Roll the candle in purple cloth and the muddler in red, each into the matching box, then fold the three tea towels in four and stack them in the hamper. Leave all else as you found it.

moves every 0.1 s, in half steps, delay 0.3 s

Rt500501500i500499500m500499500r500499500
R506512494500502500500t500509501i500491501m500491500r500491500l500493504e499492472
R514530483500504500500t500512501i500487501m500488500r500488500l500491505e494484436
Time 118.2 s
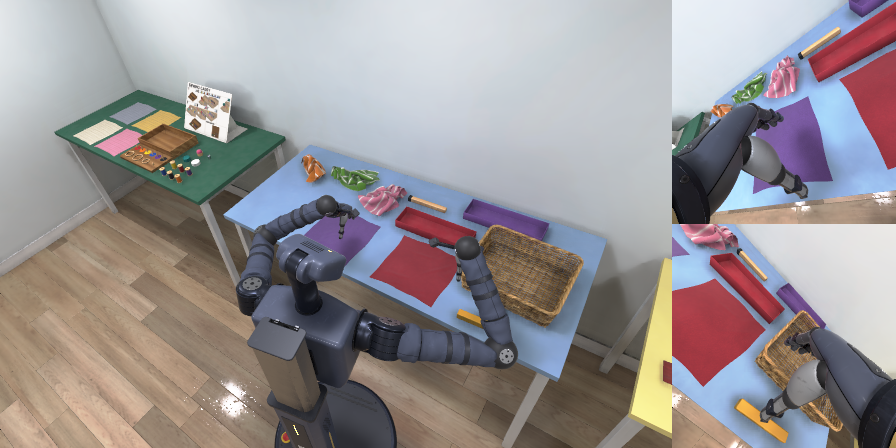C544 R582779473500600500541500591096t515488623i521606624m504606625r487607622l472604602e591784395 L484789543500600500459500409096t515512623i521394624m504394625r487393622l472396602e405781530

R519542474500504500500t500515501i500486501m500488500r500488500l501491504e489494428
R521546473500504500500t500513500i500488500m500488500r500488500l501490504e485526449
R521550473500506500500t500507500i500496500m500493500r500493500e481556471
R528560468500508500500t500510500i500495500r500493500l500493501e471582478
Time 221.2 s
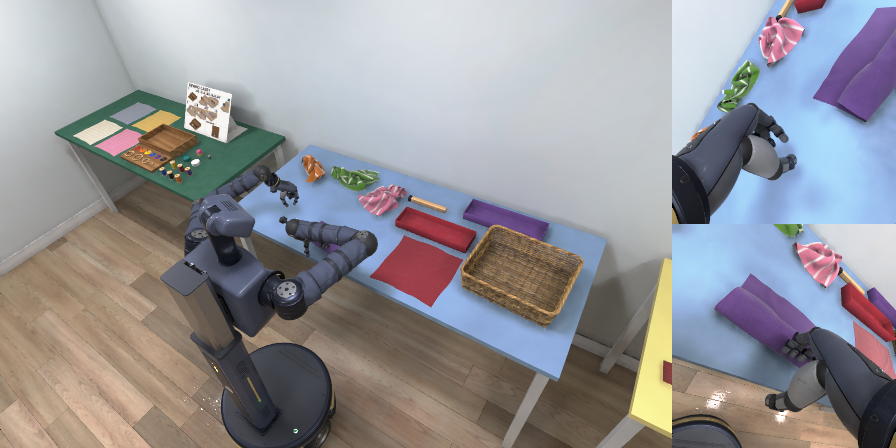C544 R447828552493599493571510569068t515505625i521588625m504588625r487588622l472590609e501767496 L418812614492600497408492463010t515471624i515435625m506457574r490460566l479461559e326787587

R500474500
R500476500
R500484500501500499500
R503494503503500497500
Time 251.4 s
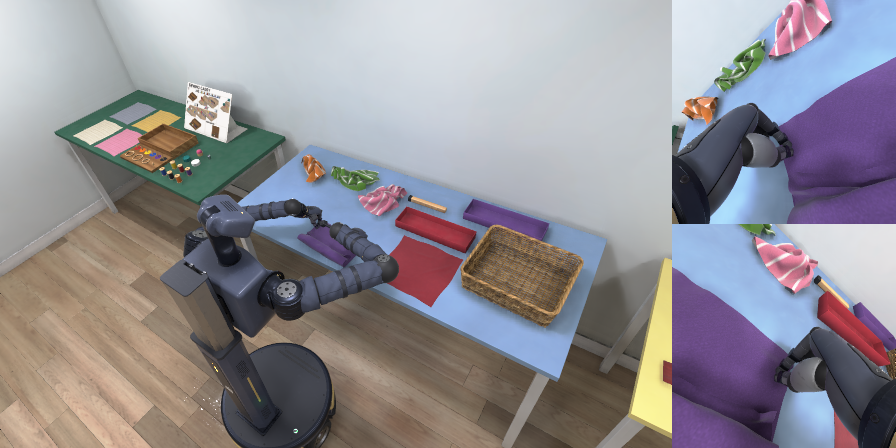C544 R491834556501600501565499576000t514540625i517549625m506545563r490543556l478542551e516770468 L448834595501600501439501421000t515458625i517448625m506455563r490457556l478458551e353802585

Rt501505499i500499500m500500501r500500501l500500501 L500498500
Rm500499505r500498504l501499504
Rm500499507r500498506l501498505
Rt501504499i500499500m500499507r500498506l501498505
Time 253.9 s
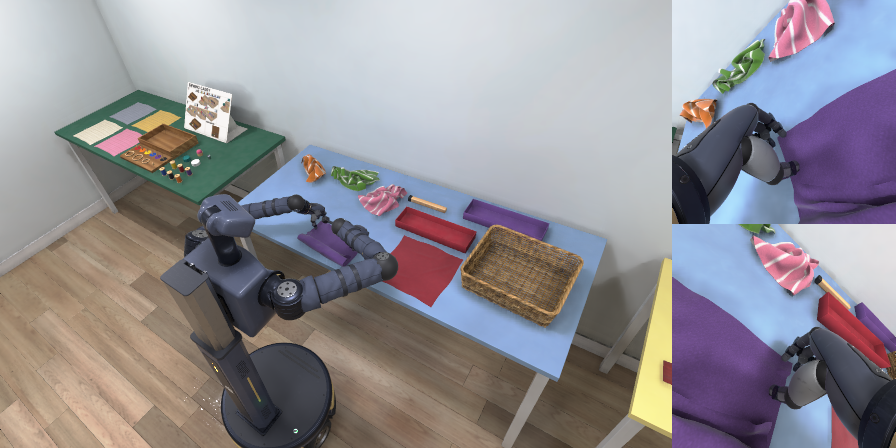C544 R493833559500600499565501576027t515518625i515576626m506544572r490540565l479539559e515769470 L450833597499600500439499421026t515482625i515424626m506457574r490459563l478460557e356800585

hold
Ll501501501
hold
hold
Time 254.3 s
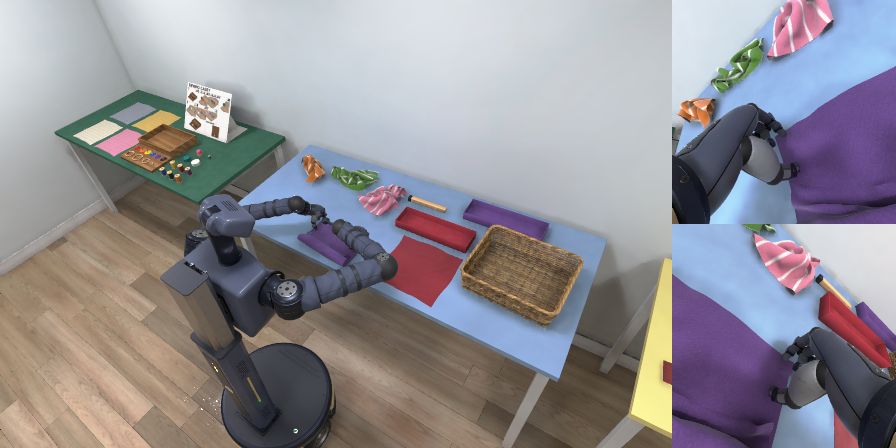C544 R493834559500600499565500576028t515517625i515576626m506544574r490540566l478539560e515770470 L451834597499600500439499421028t515483625i515424626m506456574r490459566l479461560e356801585

hold
hold
R500500497
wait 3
R499502501
R500504500 L500504500
R500506500 L500506500
L500508500
R500508500499500501500i501500500 L500510500
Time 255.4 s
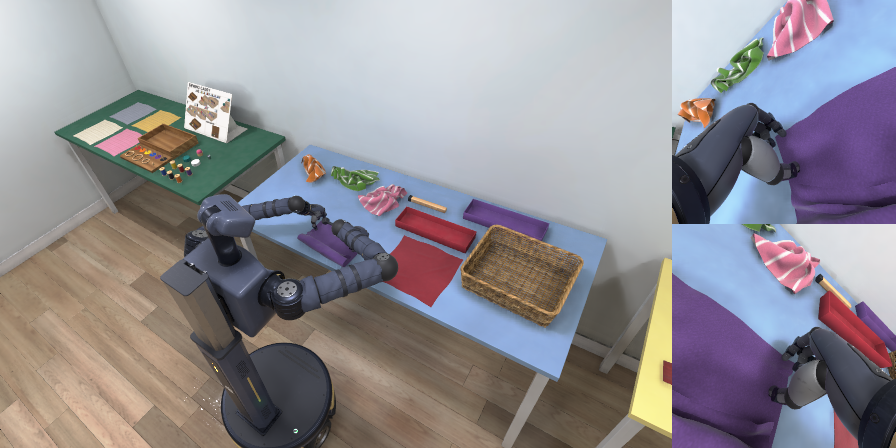C544 R493834559500600499565500576028t515517625i515576625m506544574r490540566l478539560e515770470 L451834597499600500439499421028t515483625i515424626m506456574r490459566l479461560e356801585

R500510500
Rt501500500 L497510500i501499500
Ri500499500
L500510500
Lt499500500
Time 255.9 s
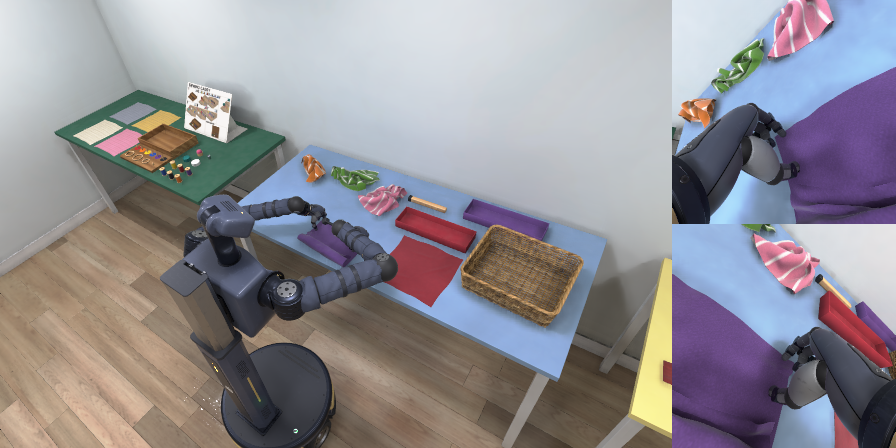C544 R493834558500600500565500576028t515517624i515576625m506544574r490540566l478539560e515770470 L451834597500600500439500421027t515482625i515424625m506456574r490459566l479461560e356802585

hold
Rt500505500i500495500 Lt500495500i500505500
L500512500
R500512500 Lt500495500
Rt500505500i500495500 Lt500495500i500505500
Ri500495500 Lt500495500i500505500
Rt500505500i500495500 Lt500494500i500505500
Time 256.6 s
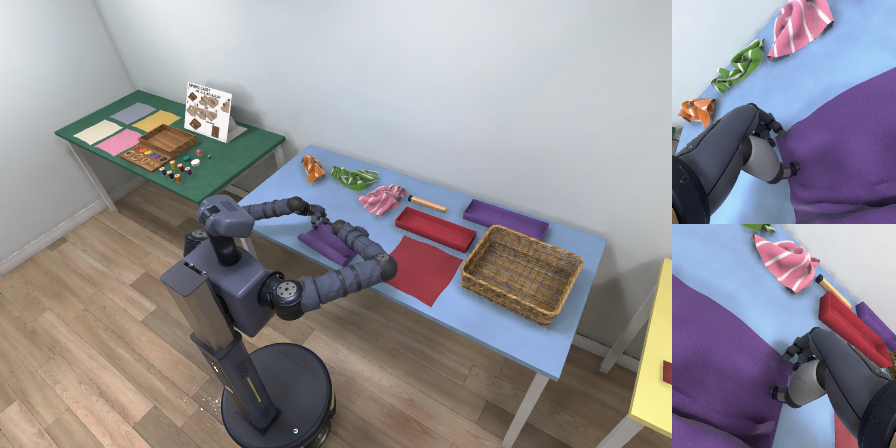C544 R493834558500600500565500576024t515520625i515573625m506544574r490540566l478539560e515770470 L451834597500600500439500421024t515480625i515426625m506456574r490459566l479461560e356802585

Rt500505500i500495500 Lt500494500i500505500
Rt500506500i500495500 Lt500493499i500505500
Rt501506500i501494500 Lt500493499i500505500
Rt501506500i501494500 Lt500493499i500506500
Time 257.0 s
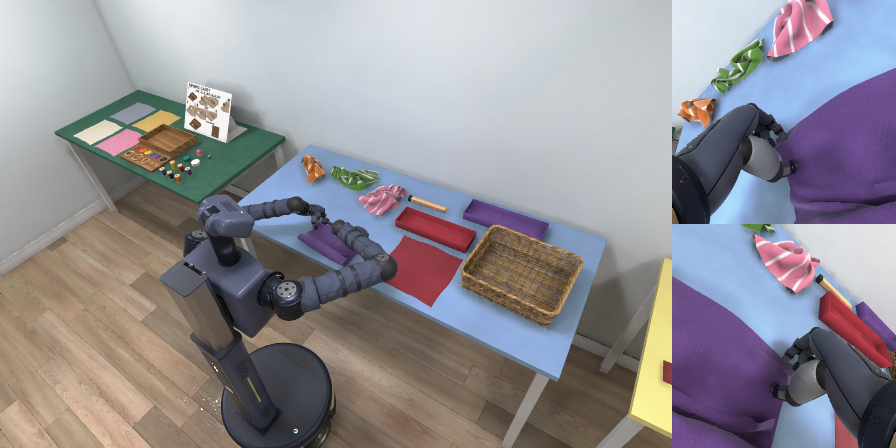C544 R493834558500600500565500576019t514523625i515570625m506544574r490540566l478539560e515770470 L450834597500600500439500421020t515478625i515431625m506456574r490459566l479461560e356802585

Rt501506500i501494500 Lt500495500i501506500
R501512499t500506500i500494500 L497514500t500496500i501506500
Rt500507499i500494500 L497516500t500497500i501507499
Rt500507499i500494500 Lt500496500i501507499
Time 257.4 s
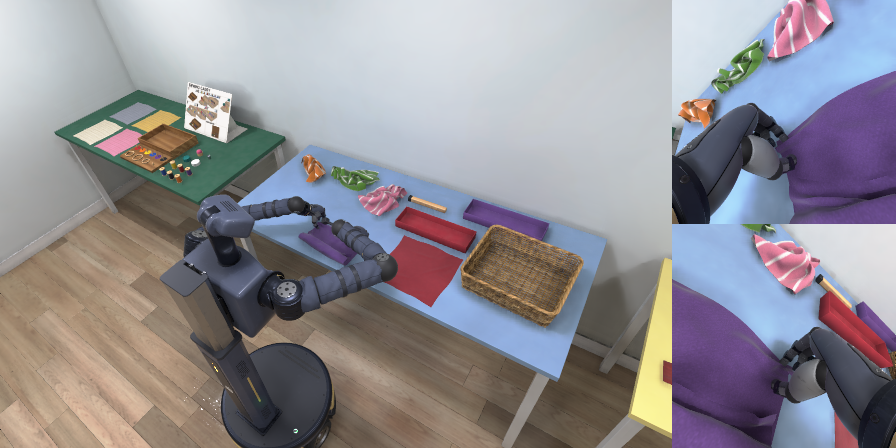C544 R493834559500600500565500576011t515528625i516564626m506544574r490540566l478539560e515770470 L451834597500600500439500421010t515471624i515435626m506456574r490459566l479461560e356802585

R503510500t500507500i501494500 Lt500496500i501507500
Rt500505500i501494500 Lt500496500
R500512500t500505500i501493499 Lt500495500i501506500
Rt500506499i501493498 Lt500495500i501507499
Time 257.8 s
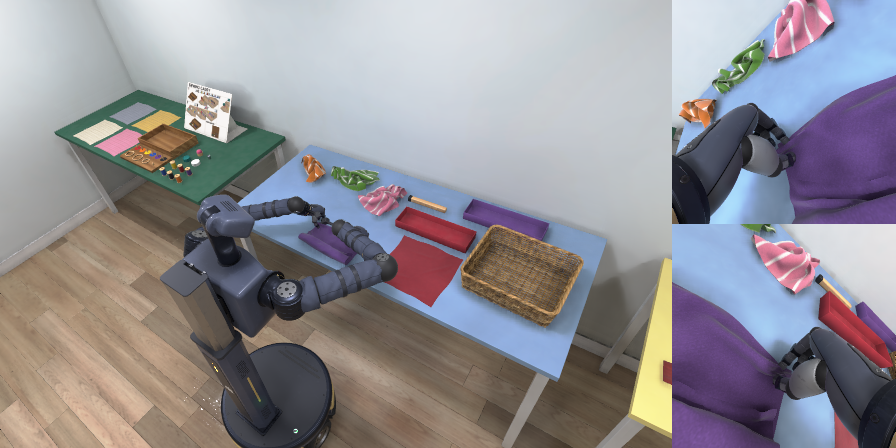C544 R493834559500600500565500576000t515535624i516557626m506544574r490540566l478539560e515770470 L451834597500600500439501421003t515467624i516442625m506456574r490459566l479461560e356802585

Rt500507500i501494498 Lt500495500i501508498
Rt501506498i501493498 L499514499t500493499i501506498
Rt502510496i502488496m500500498r500500498l501500498 Lt500495498i501506498
Rt502513495i503484495m500500497r500500497 Lt501491497i502511496m500500497r500500498l500500498
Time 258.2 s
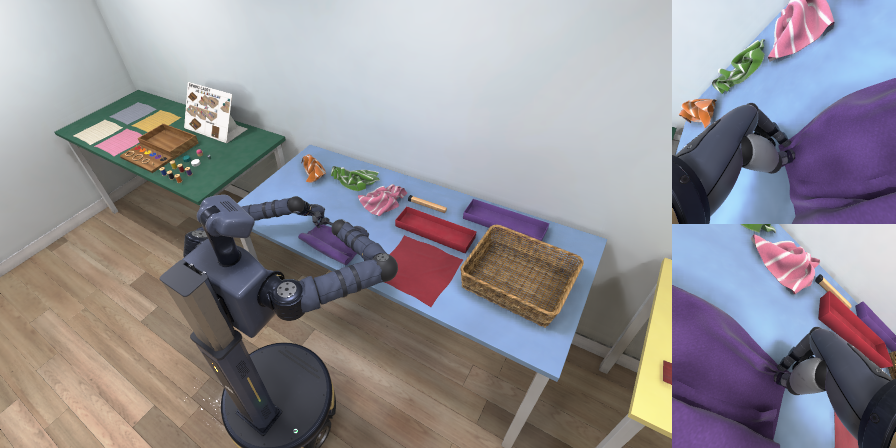C544 R493834559500600500565500576000t514539625i516554626m506544574r490540566l478539560e515770470 L451834597501600500439501421000t515463625i516445627m506456574r490459566l479461560e356802585

R501512499t502513495m500500497l501500497 Lt501488496i502514495r500500497
Rm500500497r500500497 Lm500500497l501500497
Rt501515495i501486495m500500497r500500497l501500497 Lm500500497r500500497
Rm500500497r500500497 Lm500500497r500500497l501499497
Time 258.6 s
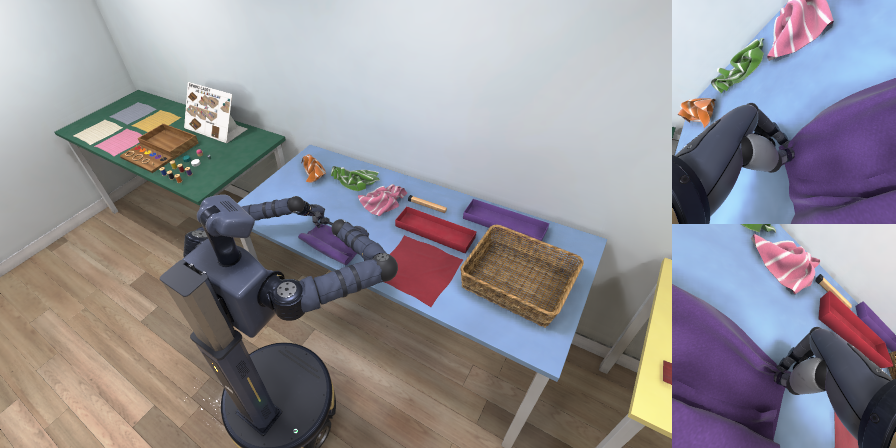C544 R493834559500600500565500576000t515539625i518552626m506544572r490540564l479539558e515770470 L450834597500600500439500421000t515462625i517448626m506456572r490459565l479461558e356802585

R497506497m500500497r500500497l500500498 L497508500m500500497
R496500496m500500497r500500497l500500498 L494502497499502501500m500500497r500500497l500500498
R494492494m500500497l500500498 L493494496500504500500m500500497l500500498
R493484493m500500497r499501498l500501498 L490486493500506500500m500500497r500499497l500500498
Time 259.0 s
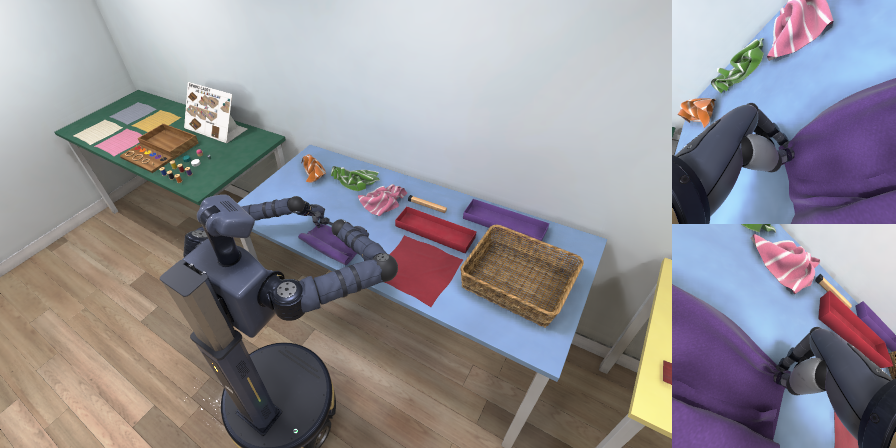C544 R493834558500600500565500576000t515539625i518551626m506544568r491540560l480539555e515770470 L450834597500600500439500421000t515462625i516448626m506456569r490460561l479460555e356802585

R491480489 L490480490500506500500m500500497l500499498
R491478489501498499500m500501498 L490478490500504500500m500499498
R488480489r500502499l500501499 L490480487m500499498r499499499l500499499
R486482486 L487482485500502500500l500499499
